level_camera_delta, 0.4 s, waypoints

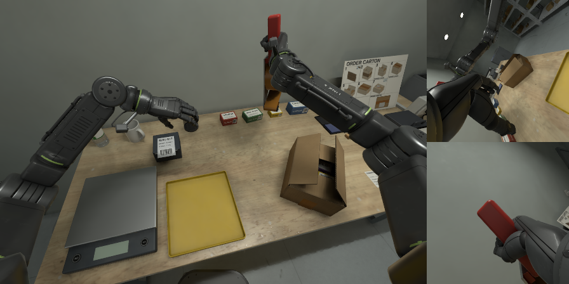R 163 195 620, -57 13 81, 74 -34 58, 0, tips 13 43 93, 18 32 75, 3 27 70, -7 21 69, -17 33 84. L -94 353 381, 32 90 31, -95 30 13, 72, tips 13 3 104, 18 -81 105, 3 -82 105, -11 -82 103, -23 -83 89. Base. Head 0 49. Camera 1537, 0 75 66, 100 0 0

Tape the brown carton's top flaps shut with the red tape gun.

R550441482513513520500t499522484i499493495m502496497r500499498l501500500 L558489504521530508499t500499500i500500500m500500500r500500500l500500500 B500500500 E500500
